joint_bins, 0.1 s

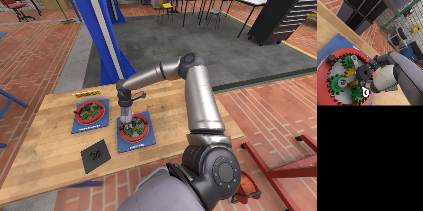R joints 115 35 48 99 148 69 70, 400 -68 74, 0 0 -100, -80 60 -1, 21, tips 8 21 104, 20 57 105, 5 52 104, -9 36 47. Torso joints 785. Base. Head -35 54. Camera 114 -40 588, 48 -34 -81, -57 -82 0

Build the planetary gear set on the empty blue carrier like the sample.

132 137 125 137 126 111 149 15 128 127 128 128 129 128 128 128 128 128 128 128 128 128 128 128 128 128
